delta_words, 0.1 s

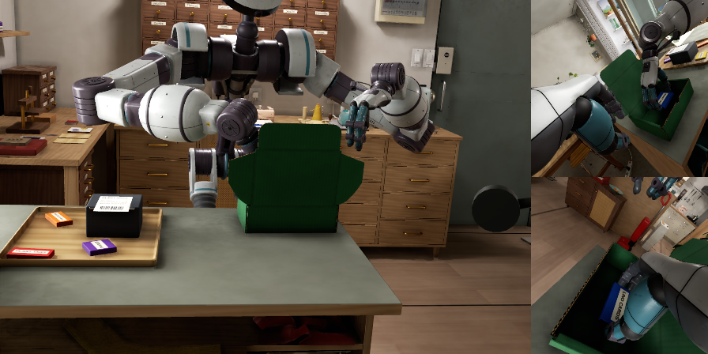R 55 448 1509, 0 100 0, 98 0 17, 80, tips 21 9 153, 30 109 155, 6 109 154. L 265 296 1631, -15 94 -31, 41 34 85, 30, tips 21 -33 153, 30 -83 155, 6 -84 154. Base. Camera 1361, 1 24 97, 100 -6 0

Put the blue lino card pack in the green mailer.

R right 1 down 23 tipaway 0 close 15t501516500i500490500m500494500 L right 0 close 1t500500500i500500500 B500500500
